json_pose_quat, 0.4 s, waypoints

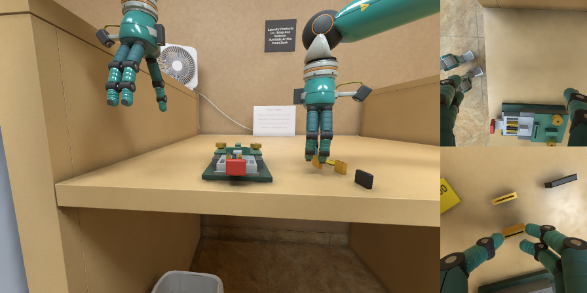R 469 -331 898, -2 1 -100, -77 64 2, 23, tips 0 -21 145, 12 22 147, -12 15 145. L 561 -4 1001, 0 0 -100, 90 -43 0, 126, tips 0 75 145, 12 -74 147, -12 -74 147. Head -18 8. Camera 183 -29 964, 94 -31 -14, -31 -95 0
{"right": {"position": [0.469, -0.331, 0.898], "rotation": [0.006, 0.422, -0.906, -0.007], "gripper": 0.023, "thumb": [0.000, -0.021, 0.145], "index": [0.012, 0.022, 0.147], "middle": [-0.012, 0.015, 0.145]}, "left": {"position": [0.561, -0.004, 1.001], "rotation": [0.000, 0.844, 0.536, -0.002], "gripper": 0.126, "thumb": [0.000, 0.075, 0.145], "index": [0.012, -0.074, 0.147], "middle": [-0.012, -0.074, 0.147]}, "head": [-0.319, 0.141]}

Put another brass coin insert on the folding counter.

{"right": {"position": [0.469, -0.331, 0.889], "rotation": [0.006, 0.422, -0.906, -0.006], "gripper": 0.008, "thumb": [0.000, -0.016, 0.144], "index": [0.012, 0.016, 0.145]}}
